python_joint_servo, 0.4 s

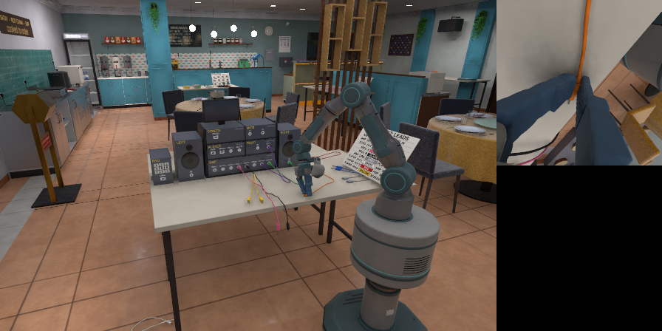R joints -40 29 117 14 55 -85, 301 292 813, -38 -6 -92, -83 -41 37, 7. Torso joints 65. Base. Camera -1006 892 1511, 91 -20 -36, -21 -98 -1
arm.servo_j([-0.700, 0.498, 2.038, 0.246, 0.959, -1.487])
arm.gripper.move(0.007)
torso.move(0.065)
base.move(0.000, 0.000, 0.000)

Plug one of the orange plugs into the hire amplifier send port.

arm.servo_j([-0.727, 0.478, 2.077, 0.351, 0.902, -1.362])
arm.gripper.move(0.008)
